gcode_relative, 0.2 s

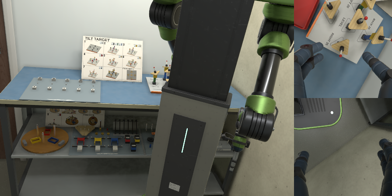R 129 -221 758, 21 0 -98, 98 0 21, 126, tips 0 -75 146, 12 74 147, -12 74 147. L 636 195 1057, -13 32 -94, 58 79 20, 73, tips 0 46 145, 12 -44 147, -12 -45 147. Base. Camera -1010 -96 1509, 86 28 -42, 36 -93 12

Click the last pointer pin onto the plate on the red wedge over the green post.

T2 G91 G1 X-27.1 Y15.2 Z9.6 A-4.4 B-5.8 C-0.1 S74.9
